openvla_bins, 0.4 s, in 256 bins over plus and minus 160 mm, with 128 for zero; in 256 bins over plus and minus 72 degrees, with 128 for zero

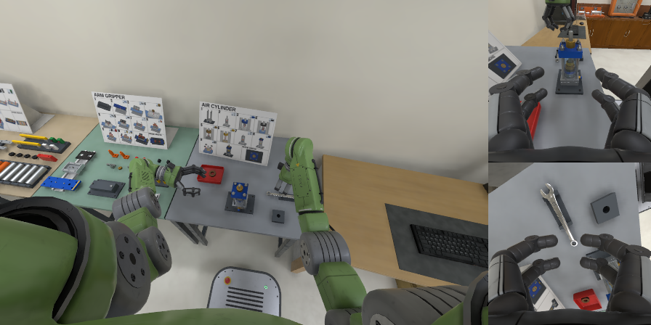R 182 103 797, -1 59 81, -53 68 -50, 28, tips 18 -22 131, 18 22 131, -18 22 130, -18 -22 131. L -193 88 783, 96 26 13, -14 80 -58, 72, tips 18 44 147, 18 -44 147, -18 -43 147, -18 44 146. Base. Camera 846, 0 -59 -81

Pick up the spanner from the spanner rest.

149 135 142 128 112 106 56 128 128 128 128 128 128 128 128 128 128 128 128 128 128 128 128 128 128 145 128 128 128 128 128 128 128 128 128 128 128 128 128 128 128
